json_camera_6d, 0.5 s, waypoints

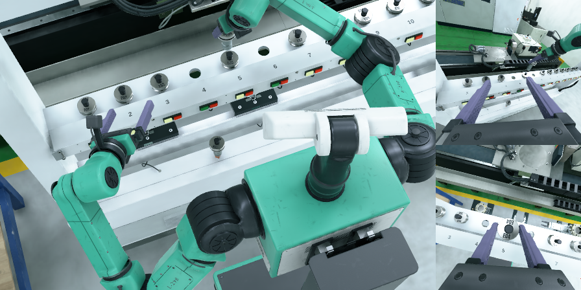R 21 -285 1526, -19 1 98, 87 -45 18, 47. L -185 -73 1313, 15 -61 78, 93 -18 -33, 80. Camera 2338, -3 -41 -91
{"right": {"position": [0.021, -0.285, 1.526], "rotation": [-0.446, -0.892, -0.076, 0.875, -0.452, 0.175], "gripper": 0.047}, "left": {"position": [-0.185, -0.073, 1.313], "rotation": [-0.341, -0.771, -0.537, 0.927, -0.182, -0.327], "gripper": 0.080}}

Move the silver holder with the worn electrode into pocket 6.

{"right": {"position": [0.112, -0.305, 1.554], "rotation": [-0.468, -0.880, -0.080, 0.861, -0.475, 0.183], "gripper": 0.037}, "left": {"position": [-0.185, -0.072, 1.313], "rotation": [-0.341, -0.771, -0.538, 0.928, -0.183, -0.326], "gripper": 0.080}}
